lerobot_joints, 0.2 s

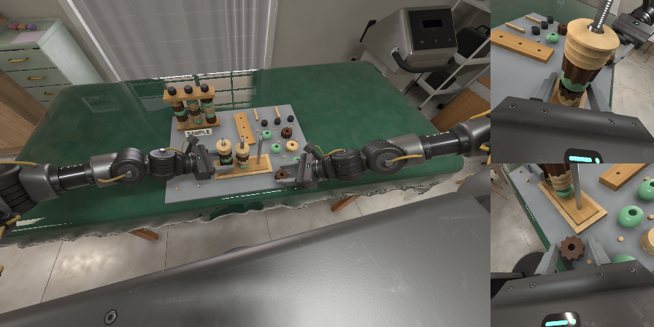R joints 76 68 -125 133 -1 -18 -120, 388 -217 42, 39 66 -64, 86 -51 0, 54. L joints 67 32 -101 109 -9 -7 -116, 472 -38 72, 15 -89 -43, -99 -17 0, 57. Torso joints 680. Camera 118 -17 597, 52 -13 -84, -24 -97 0
{"right_j1.pos": 76.1, "right_j2.pos": 68.5, "right_j3.pos": -124.8, "right_j4.pos": 132.5, "right_j5.pos": -1.0, "right_j6.pos": -17.7, "right_j7.pos": -120.2, "right_grip.pos": 49, "left_j1.pos": 66.9, "left_j2.pos": 31.9, "left_j3.pos": -100.8, "left_j4.pos": 108.9, "left_j5.pos": -9.0, "left_j6.pos": -6.7, "left_j7.pos": -115.6, "left_grip.pos": 51, "t1.pos": 679.7}

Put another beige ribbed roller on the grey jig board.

{"right_j1.pos": 80.2, "right_j2.pos": 71.8, "right_j3.pos": -123.8, "right_j4.pos": 135.6, "right_j5.pos": -5.8, "right_j6.pos": -17.0, "right_j7.pos": -117.4, "right_grip.pos": 49, "left_j1.pos": 69.6, "left_j2.pos": 32.0, "left_j3.pos": -100.6, "left_j4.pos": 111.1, "left_j5.pos": -12.1, "left_j6.pos": -9.2, "left_j7.pos": -112.1, "left_grip.pos": 51, "t1.pos": 679.8}
